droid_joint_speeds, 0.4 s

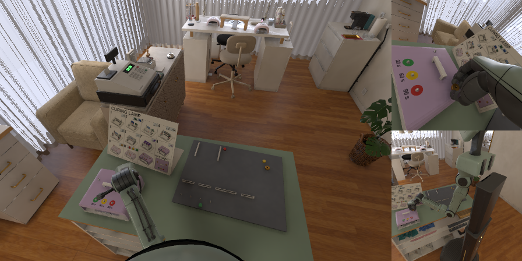R joints -24 8 102 -5 -72 8, 591 226 110, 2 1 -100, 96 26 3, 16, tips 20 40 148, 31 75 149, 8 74 149, -13 48 73. Torso joints 769. Base. Camera 109 -13 921, 69 -11 -72, -16 -99 0

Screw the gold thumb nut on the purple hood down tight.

[-0.34, 0.13, -0.18, -0.88, -0.40, 1.45, 0.99, -0.002, -0.017, 0.008, 0.000, 0.008, 0.003, 0.001, 0.008, 0.005, 0.000, 0.004, -0.009, 0.000, 0.000, 0.000, 0.000]
